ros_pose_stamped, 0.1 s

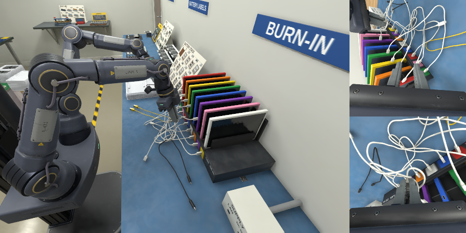R 569 -70 153, 25 -18 -95, 59 81 0, 6. L 539 189 199, 36 -70 -61, -28 55 -79, 24. Base. Camera 432 -585 607, 20 74 -64, 97 -24 1
right_pose: {position: {x: 0.5687, y: -0.0697, z: 0.1529}, orientation: {x: 0.306, y: 0.939, z: -0.047, w: 0.149}}
right_gripper: {position: 0.0059}
left_pose: {position: {x: 0.5387, y: 0.1891, z: 0.1990}, orientation: {x: -0.209, y: 0.874, z: -0.427, w: 0.102}}
left_gripper: {position: 0.0238}
base: {forward: 0.0000, left: 0.0000, turn_left: 0.000}

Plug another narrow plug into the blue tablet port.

right_pose: {position: {x: 0.5739, y: -0.0617, z: 0.1550}, orientation: {x: 0.241, y: 0.958, z: -0.037, w: 0.152}}
right_gripper: {position: 0.0031}
left_pose: {position: {x: 0.5387, y: 0.1891, z: 0.1991}, orientation: {x: -0.208, y: 0.874, z: -0.426, w: 0.102}}
base: {forward: -0.0001, left: 0.0000, turn_left: 0.000}
